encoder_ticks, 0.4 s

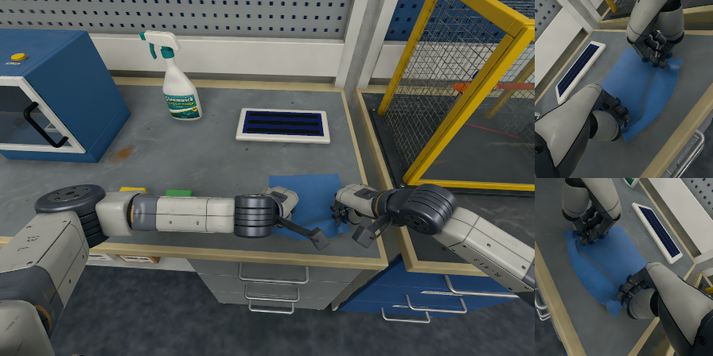R joints 24 60 -42 123 -133 57 -161, 397 -158 833, 1 0 -100, 84 54 1, 0, tips 13 52 119, 22 52 124, 4 52 123, -12 51 122, -28 53 109. L joints 59 28 -88 120 25 -79 71, 383 -17 834, 1 0 -100, -93 37 -1, 0, tips 14 -52 119, 21 -52 124, 5 -51 123, -12 -50 122, -27 -52 109. Torso joints 552. Camera 115 5 1338, 62 4 -78, 6 -100 0
2316,2728,1570,3445,539,2700,215,0,13,52,119,22,52,124,4,52,123,-12,51,122,-28,53,109,2720,2372,1051,3409,2333,1150,2855,0,14,-52,119,21,-52,124,5,-51,123,-12,-50,122,-27,-52,109,552

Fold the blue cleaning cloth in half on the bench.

2317,2729,1570,3446,540,2701,215,0,15,47,125,21,47,125,4,47,125,-12,47,122,-28,49,109,2720,2372,1052,3408,2332,1149,2855,0,21,-80,100,20,-32,114,5,-43,119,-12,-49,122,-27,-52,109,552
